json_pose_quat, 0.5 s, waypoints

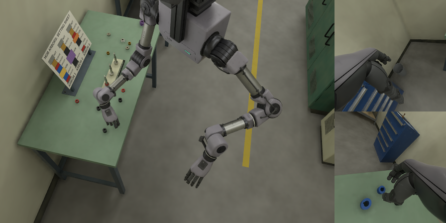R 438 -180 60, 0 0 -100, 26 96 0, 39, tips 15 20 124, 23 74 125, 5 74 125, -11 40 66, -27 38 59. L 408 432 305, 0 0 -100, -100 0 0, 96, tips 15 12 123, 26 -105 124, 5 -106 125, -16 -106 122, -40 -102 103. Base. Camera 854 604 1677, -38 -32 -87, -69 73 3
{"right": {"position": [0.438, -0.180, 0.060], "rotation": [0.001, -0.133, -0.991, 0.001], "gripper": 0.039, "thumb": [0.015, 0.020, 0.124], "index": [0.023, 0.074, 0.125], "middle": [0.005, 0.074, 0.125], "ring": [-0.011, 0.040, 0.066], "little": [-0.027, 0.038, 0.059]}, "left": {"position": [0.408, 0.432, 0.305], "rotation": [0.000, -0.707, 0.707, 0.000], "gripper": 0.096, "thumb": [0.015, 0.012, 0.123], "index": [0.026, -0.105, 0.124], "middle": [0.005, -0.106, 0.125], "ring": [-0.016, -0.106, 0.122], "little": [-0.040, -0.102, 0.103]}, "base": [0.000, 0.000, 0.000]}

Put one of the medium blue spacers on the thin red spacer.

{"right": {"position": [0.436, -0.179, 0.060], "rotation": [-0.001, -0.442, -0.897, 0.002], "gripper": 0.040, "index": [0.023, 0.074, 0.126], "middle": [0.005, 0.074, 0.126], "ring": [-0.012, 0.040, 0.065]}}
